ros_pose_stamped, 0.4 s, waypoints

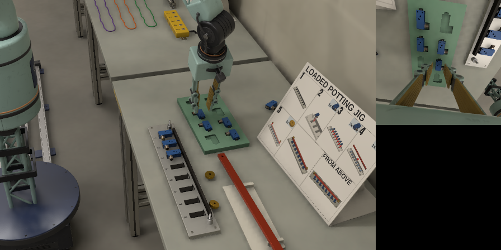R 674 -416 921, 0 25 -97, -100 -1 0, 38. Base. Camera 179 -1823 1957, 24 76 -60, 96 -29 2
pose: {position: {x: 0.6744, y: -0.4161, z: 0.9212}, orientation: {x: -0.706, y: 0.697, z: 0.088, w: 0.090}}
gripper: {position: 0.0385}
base: {forward: 0.0000, left: 0.0000, turn_left: 0.000}

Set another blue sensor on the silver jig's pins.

pose: {position: {x: 0.6737, y: -0.4153, z: 0.8942}, orientation: {x: -0.706, y: 0.697, z: 0.088, w: 0.089}}
base: {forward: 0.0000, left: 0.0001, turn_left: 0.000}
